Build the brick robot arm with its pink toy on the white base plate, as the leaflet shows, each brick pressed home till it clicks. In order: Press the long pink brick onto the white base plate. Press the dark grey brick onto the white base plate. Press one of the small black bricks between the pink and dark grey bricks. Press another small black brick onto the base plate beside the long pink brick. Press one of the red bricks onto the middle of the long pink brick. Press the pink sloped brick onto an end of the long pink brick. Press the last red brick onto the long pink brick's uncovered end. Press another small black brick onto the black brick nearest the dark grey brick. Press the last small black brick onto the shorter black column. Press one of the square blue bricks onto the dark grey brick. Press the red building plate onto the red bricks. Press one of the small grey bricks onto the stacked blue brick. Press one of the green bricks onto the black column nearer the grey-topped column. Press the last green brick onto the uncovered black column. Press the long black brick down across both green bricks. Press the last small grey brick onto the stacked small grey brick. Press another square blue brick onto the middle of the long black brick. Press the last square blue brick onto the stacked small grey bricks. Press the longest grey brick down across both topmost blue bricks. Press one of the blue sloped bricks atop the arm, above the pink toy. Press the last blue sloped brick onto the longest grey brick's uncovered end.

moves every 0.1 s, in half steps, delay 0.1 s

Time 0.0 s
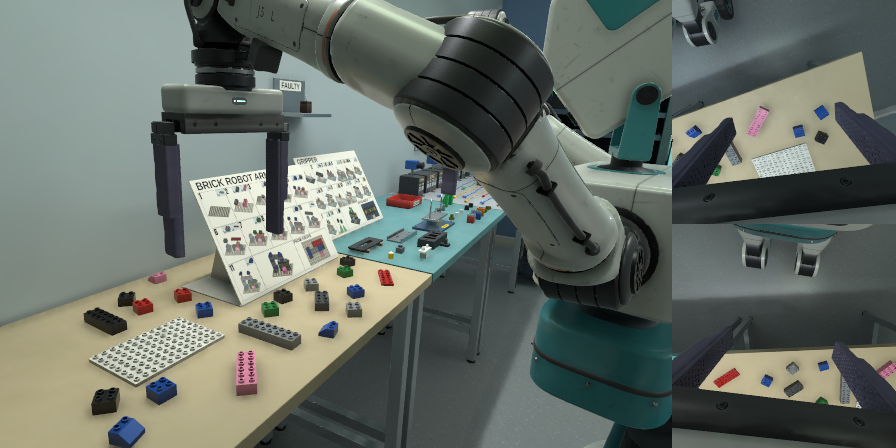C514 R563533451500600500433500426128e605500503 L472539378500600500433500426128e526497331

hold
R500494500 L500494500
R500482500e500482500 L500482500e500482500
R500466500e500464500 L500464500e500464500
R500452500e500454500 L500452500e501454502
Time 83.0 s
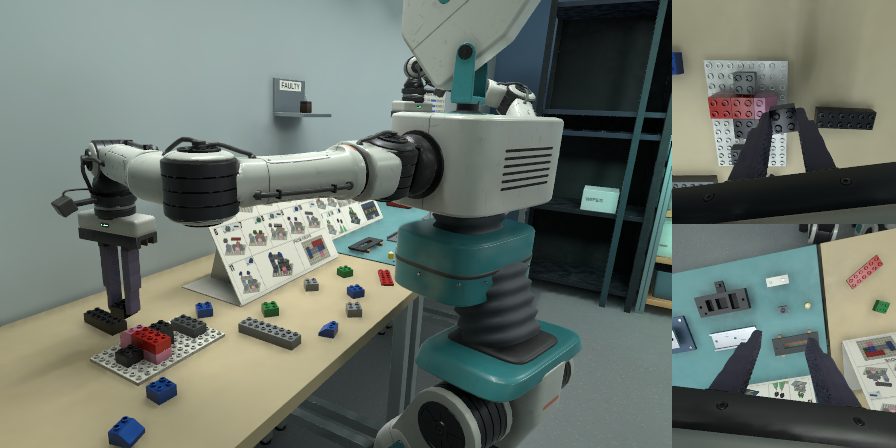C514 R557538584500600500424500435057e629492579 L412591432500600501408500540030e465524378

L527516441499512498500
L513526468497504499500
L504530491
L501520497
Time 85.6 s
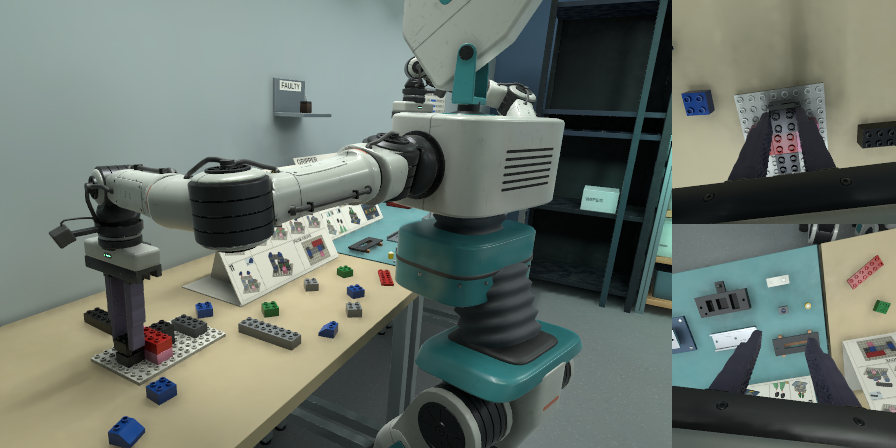C514 R558538584500600500424500435057e629492579 L418599420499600500413499550030e475527370

L503500498501500502500
L505500497
L505502497
L500502500
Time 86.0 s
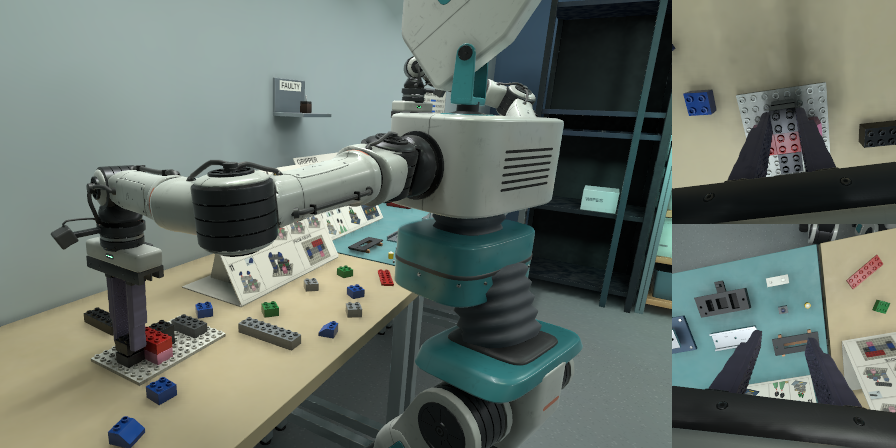C514 R557538584500600500424500435057e629492579 L419599419498600501413498550030e476527369

L495502503
L498502501
L503504498
L503510498
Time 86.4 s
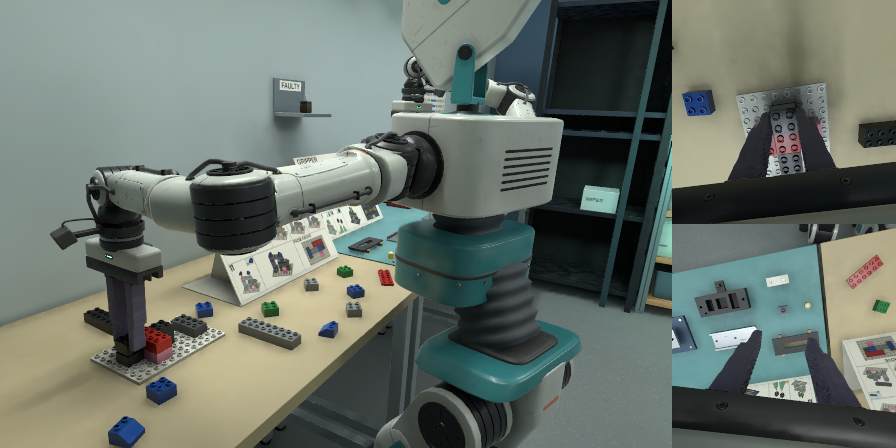C514 R557538584500600500424500435057e629492579 L419599420498600501413498550030e476527369

L500516500
L500520500
L500522500
L499522498e502506499
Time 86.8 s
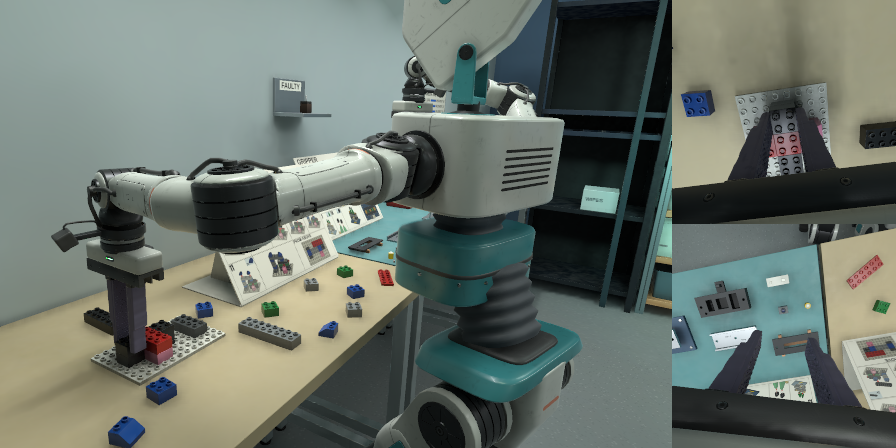C514 R558538584500600500424500435057e629492579 L419600420498600501413498550030e476527369

Le502506499
hold
hold
L500512500
L501504502500500500514
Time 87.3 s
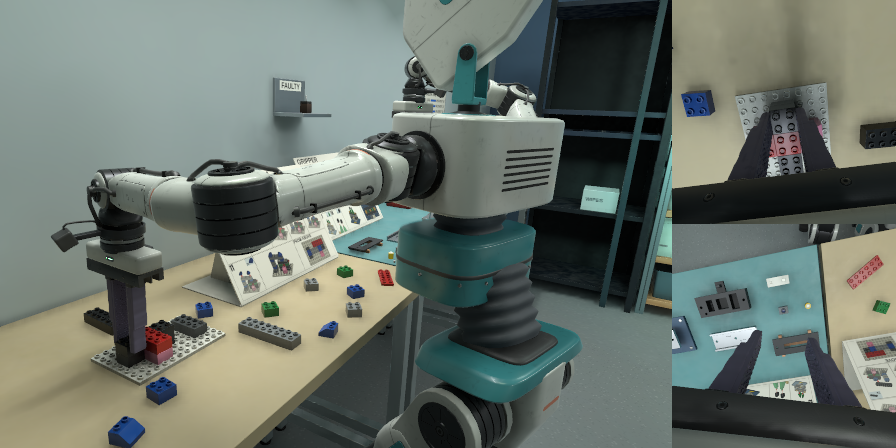C514 R558538584500600500424500435057e629492579 L419600420498600500413498550030e476527369

L499502503500500500513
hold
hold
hold
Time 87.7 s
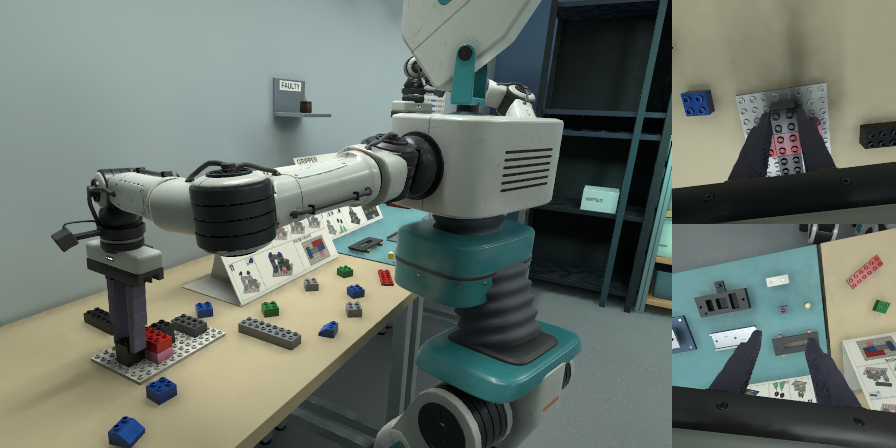C514 R557538584500600500424500435057e629493578 L419600420498600500413498550030e476527369

hold
L502496499
L502480499499500498500
L503464505498498497500
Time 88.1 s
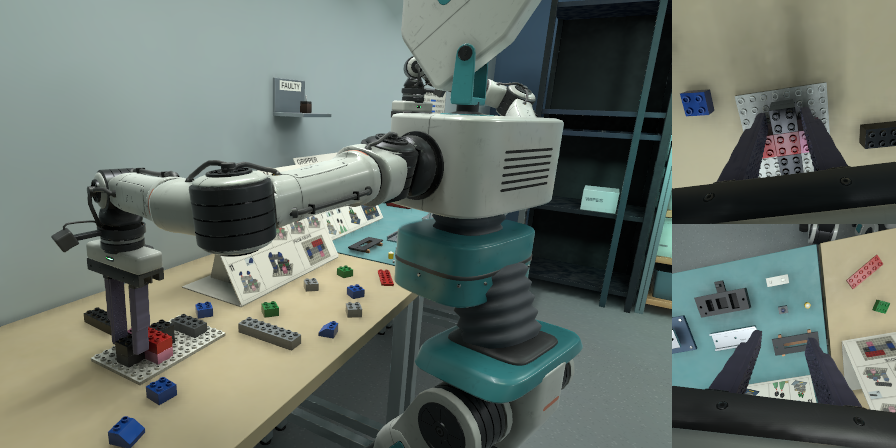C514 R557538584500600500424500435057e629492579 L419600420498600500413498550043e476527369

L511464533499486498500
L521474565500468500505
L532486593500448500500
L540496611499432498500
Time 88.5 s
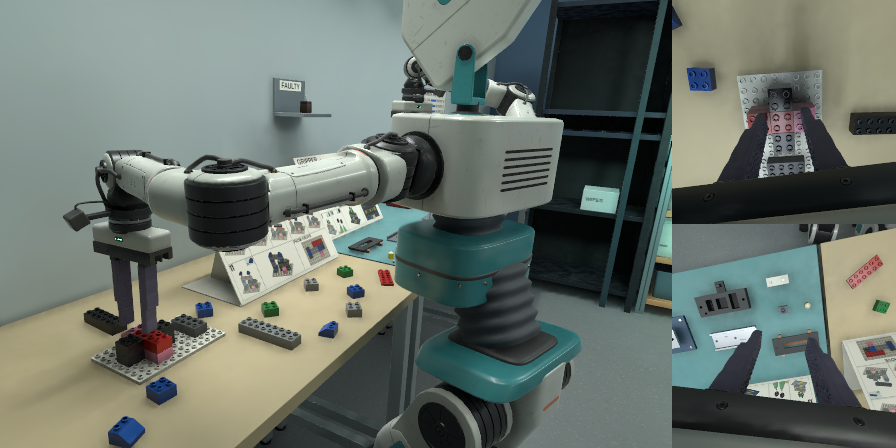C514 R557538584500600500424500435057e629492579 L422592429499600500406499534045e470525373

L541500620502424499497
L541500620502424499500
L539504610502430499500
L534508597502442499500e458482568
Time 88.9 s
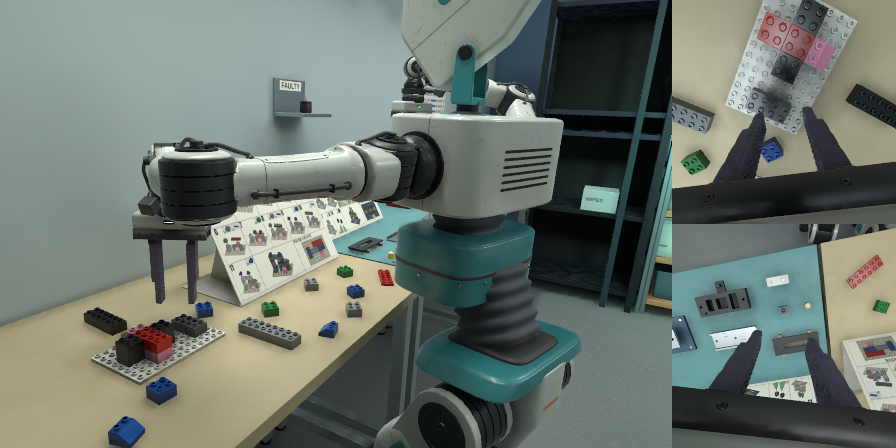C514 R557538584500600500424500435057e629492579 L432592455500600499402500481048e458522388

L524514570502462499500e473484552
L513518541503482501500
L505514516
L502506503
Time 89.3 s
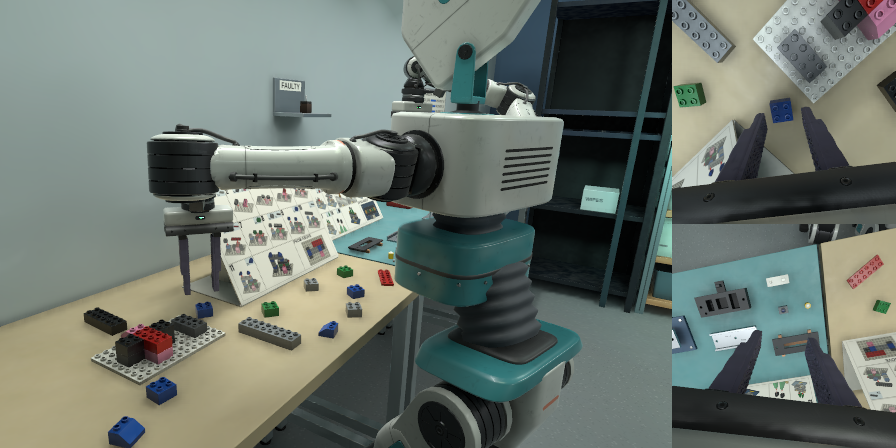C514 R557538584500600500424500435057e629492579 L436595468500600500409500458045e454520396

hold
hold
hold
hold
L500520500
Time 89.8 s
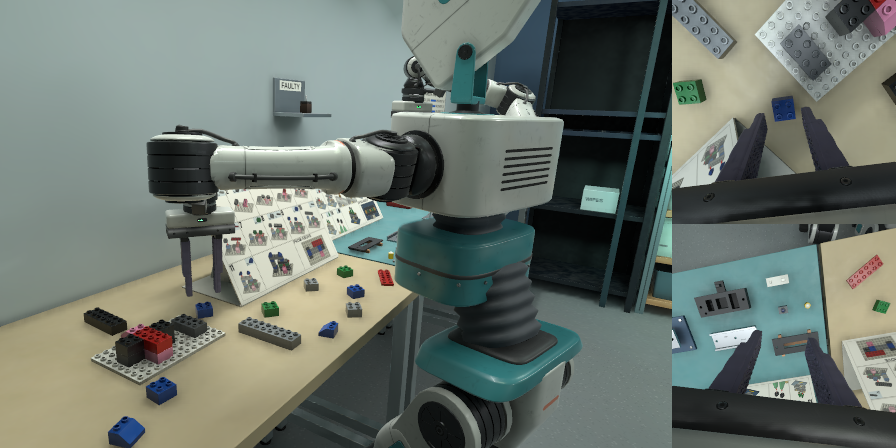C514 R557538584500600500424500435057e629492579 L436596468500600500409500458045e454520395

L500538500499502498500
L500546500
L501540502
L501526502501500502500
